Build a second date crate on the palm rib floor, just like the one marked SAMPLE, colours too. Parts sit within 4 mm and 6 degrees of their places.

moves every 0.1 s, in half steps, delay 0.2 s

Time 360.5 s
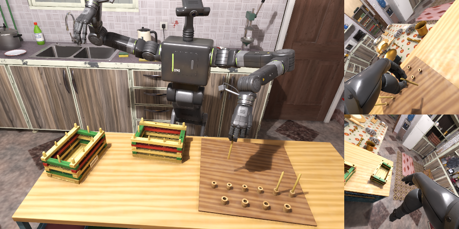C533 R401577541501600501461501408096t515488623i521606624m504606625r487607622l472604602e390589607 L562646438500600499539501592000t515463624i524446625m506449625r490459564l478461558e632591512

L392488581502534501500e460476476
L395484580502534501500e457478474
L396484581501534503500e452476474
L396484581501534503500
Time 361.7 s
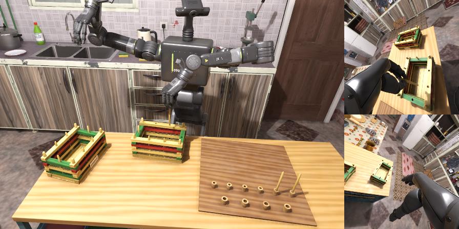C533 R400577542501600500461501408096t515488623i521606624m504606625r487607622l472604602e390589607 L497637487500600500590501544000t515463624i524446625m506449625r490459564l478461558e598578498

L467528529
L491524511499502502500
hold
hold
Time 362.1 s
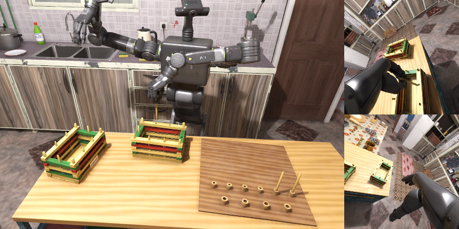C533 R400577542501600500461501408096t515488623i521606624m504606625r487607622l472604602e390589607 L482639499500600500596500529000t515463624i524446625m506449625r490459564l478461558e584577495

hold
hold
hold
hold
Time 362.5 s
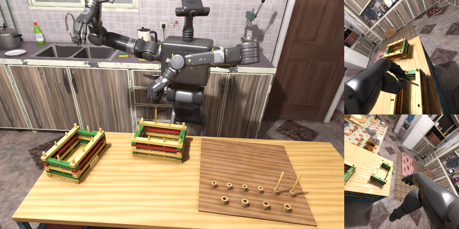C533 R401577541501600500461501408096t515488623i521606624m504606625r487607622l472604602e390589607 L482641499499600500596501529000t515463624i524446625m506449625r490459564l478461558e584578495

L505500498
hold
hold
L502498501
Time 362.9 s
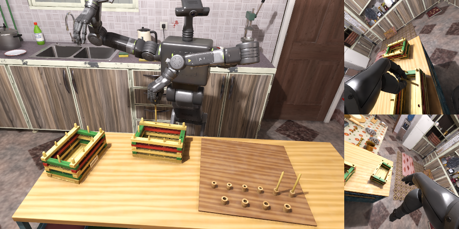C533 R401577542501600500461501408096t515488623i521606624m504606625r487607622l472604602e390589607 L482641499499600500596501529000t515463624i524446625m506449625r490459564l478461558e584578495

hold
hold
L502500501497500501500
L501504503495500502500
L501506503
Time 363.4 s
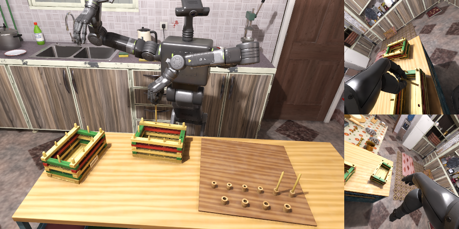C533 R401577541501600500461501408096t515488623i521606624m504606625r487607622l472604602e390589607 L482641499499600499596501529000t515463624i524446625m506449625r490459564l478461558e584578495

L502506501
hold
hold
hold
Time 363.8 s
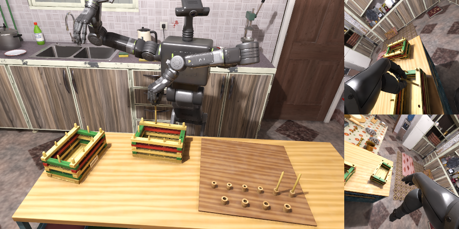C533 R401577542501600500461501408096t515488623i521606624m504606625r487607622l472604602e390589607 L482642499498600497596503529000t515463624i524446625m506449625r490459564l478461558e583578495

L502506501
L502516501
L502520501
L503518499
hold
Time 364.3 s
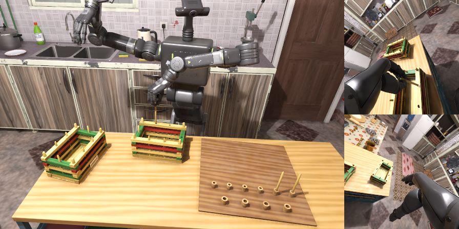C533 R401577542501600500461501408096t515488623i521606624m504606625r487607622l472604602e390589607 L482644499498600497596503529000t515463624i524446625m506449625r490459564l478461558e583579495

L504504500
hold
hold
L502498501
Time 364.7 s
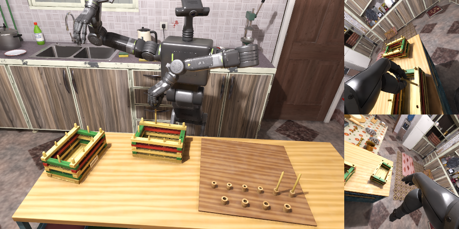C533 R401577541501600500461501408096t515488623i521606624m504606625r487607622l472604602e390589607 L482647499498600497596503529000t515463624i524446625m506449625r490459564l478461558e583581494

L502510501
L502528501
L502544501e488518493
L502550501e486524492
L502550501e489528491
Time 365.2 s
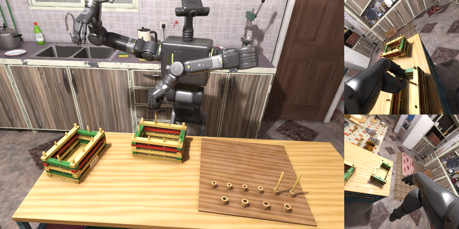C533 R401577542501600500461501408096t515488623i521606624m504606625r487607622l472604602e390589607 L482650499498600497596502529000t515463624i524446625m506449625r490459564l478461558e582582493

L502550501e489532491
L502544501e491528491
L503538499e490526493
L503530499
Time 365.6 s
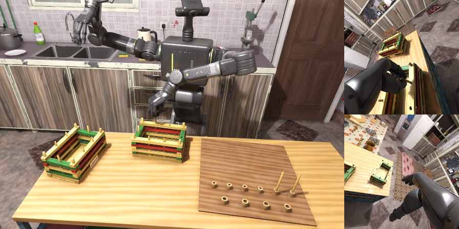C533 R401577541501600500461501408096t515488623i521606624m504606625r487607622l472604602e390589607 L482661499498600497596502529000t515463624i524446625m506449625r490459564l478461558e580587492

L503526499
L502522501
L502520501
L502516501
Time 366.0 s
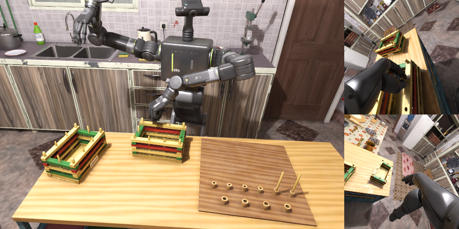C533 R401577541501600500461501408096t515488623i521606624m504606625r487607622l472604602e390589607 L482667499498600497596503529000t515463624i524446625m506449625r490459564l478461558e579592490

hold
hold
hold
hold
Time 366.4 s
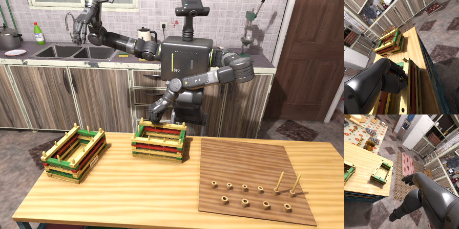C533 R401577541501600500461501408096t515488623i521606624m504606625r487607622l472604602e390589607 L482670499498600497596503529000t515463624i524446625m506449625r490459564l478461558e579595490

Lt500501500
Li500499500m500499500
Lt500502500i500498500m500498500
Lt500503500i500497500m500497500
Lt500503500i500496500m500496500
Lt500509500i500491500m500488500r500500501l500500501
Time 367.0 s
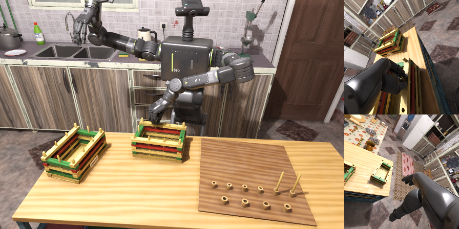C533 R401577541501600500461501408096t515488623i521606624m504606625r487607622l472604602e390589607 L482670499498600497596503529003t515464624i524444625m506447625r490459564l478461558e579595490

Li500491500m500487500
Lt500505500r500500501
Lr500500501
hold
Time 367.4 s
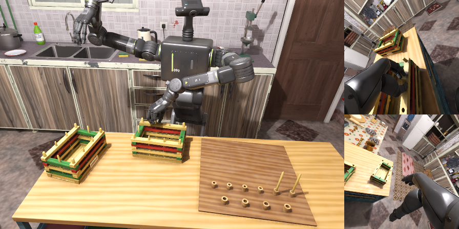C533 R401577541501600500461501408096t515488623i521606624m504606625r487607622l472604602e390589607 L482670499498600497596503529022t515472624i524435625m506435625r490460565l478461559e579595490

hold
L502490501
L502472501
L504452502
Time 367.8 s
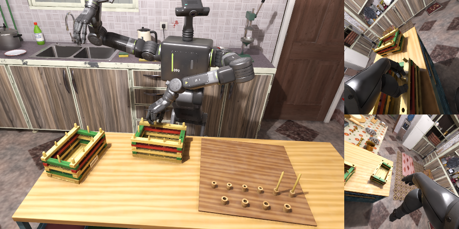C533 R401577541501600500461501408096t515488623i521606624m504606625r487607622l472604602e390589607 L482670499498600497596503529025t515473624i524434625m506433625r490460566l478461559e579595490

L504440502e506454511
L504448502
L502472501
hold
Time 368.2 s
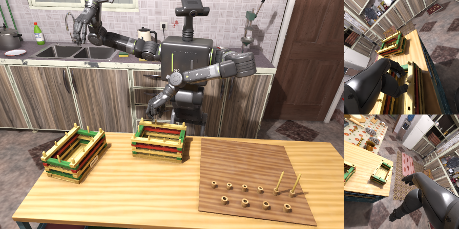C533 R401577541501600500461501408096t515488623i521606624m504606625r487607622l472604602e390589607 L482661499498600497596503529025t515473624i524434625m506433625r490460566l478461559e580589491

hold
hold
L524500485500494500500
L551498468500486500500
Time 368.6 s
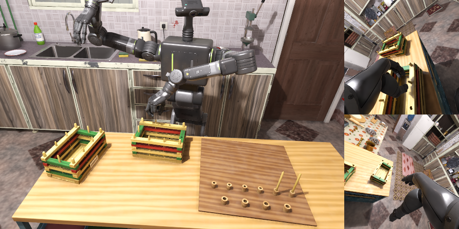C533 R401577541501600500461501408096t515488623i521606624m504606625r487607622l472604602e390589607 L482659499498600497596503529025t515473624i524434625m506433625r490460566l478461559e581587492

L583498445500476500500
L605498431500470500500e596502516
L618500421502466501500e607502525
L618498421502466501500e602504532
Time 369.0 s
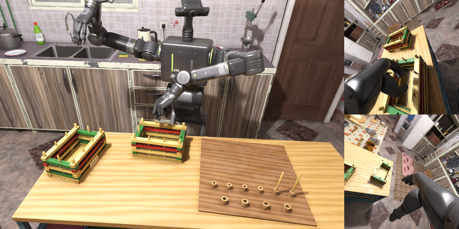C533 R401577541501600500461501408096t515488623i521606624m504606625r487607622l472604602e390589607 L493659491498600497592503540025t515473624i524434625m506433625r490460566l478461559e590587493

L617500418500464500500e596510536
L618498417501464498500e588510539
L618498417501466498500e578510541
L617498418500466500500e569510542
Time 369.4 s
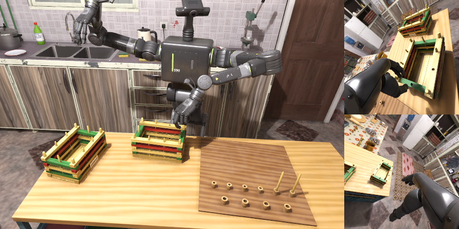C533 R401577541501600500461501408096t515488623i521606624m504606625r487607622l472604602e390589607 L517659474498600497579503561025t515473624i524434625m506433625r490460566l478461559e611589499

L616500420500466500500
L619498419500464500500
L618500421503464499500
L620500417503464499500e535512529
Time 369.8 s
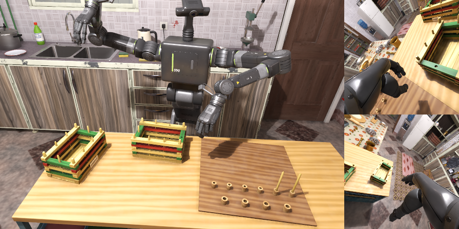C533 R401577542501600500461501408096t515488623i521606624m504606625r487607622l472604602e390589607 L540659458499600498562503578025t515473624i524434625m506433625r490460566l478461559e626591507

L617500418501466498500e525508522
L615500422500466500500e521510518
L617500423500464500500e516510514
L615502422500466500500e507506505
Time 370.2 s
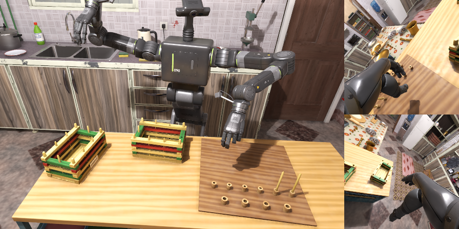C533 R401577542501600500461501408096t515488623i521606624m504606625r487607622l472604602e390589607 L565659441499600499541501591025t515473624i524434625m506433625r490460566l478461559e634594513

L616502420501466498500
L617500418501466498500
L614498419500466500500
L612498420500466500500
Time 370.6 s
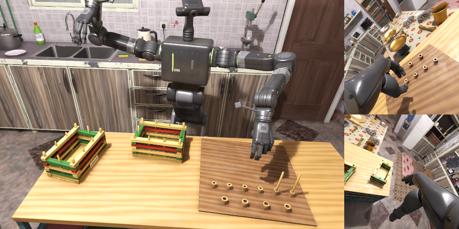C533 R401577542501600500461501408096t515488623i521606624m504606625r487607622l472604602e390589607 L588660425499600500518500598025t515473624i524434625m506433625r490460566l478461559e636596515

L591502438498472499500e473502473
L562508458499480497500e476504476
L532504477e486504487
hold
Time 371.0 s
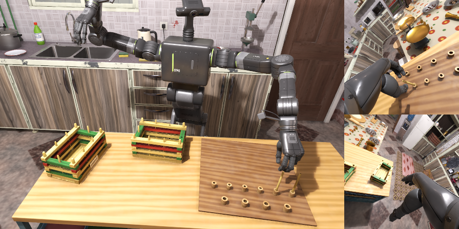C533 R401577541501600500461501408096t515488623i521606624m504606625r487607622l472604602e390589607 L609660411499600500496500600025t515473624i524434625m506433625r490460566l478461559e632598510

hold
hold
hold
hold
